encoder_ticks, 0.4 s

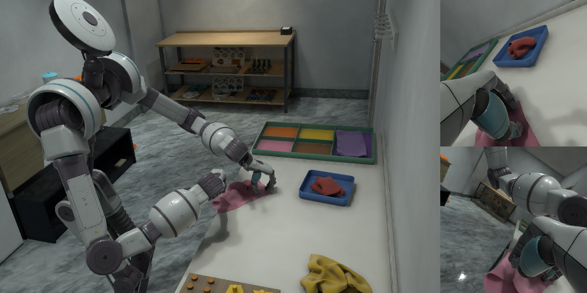R joints 33 26 -43 112 -106 57 133, 476 113 65, 1 42 -91, 3 91 42, 0, tips 17 60 149, 26 66 154, 6 63 152. L joints 48 40 -55 108 13 -93 86, 656 203 21, -1 -1 -100, -82 -57 2, 30, tips 21 -32 153, 30 -83 154, 6 -83 154. Torso joints 531. Base. Camera 842 -1306 1024, -21 87 -45, 98 20 -7
2423,2347,1559,3319,843,2701,3567,0,17,60,149,26,66,154,6,63,152,2598,2498,1423,3276,2198,995,3021,30,21,-32,153,30,-83,154,6,-83,154,531,0,0,2048

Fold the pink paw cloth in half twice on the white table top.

2424,2347,1560,3319,843,2702,3567,0,24,79,140,29,45,145,6,59,150,2598,2497,1424,3273,2201,996,3020,14,22,-46,151,30,-75,153,6,-80,154,531,0,0,2048
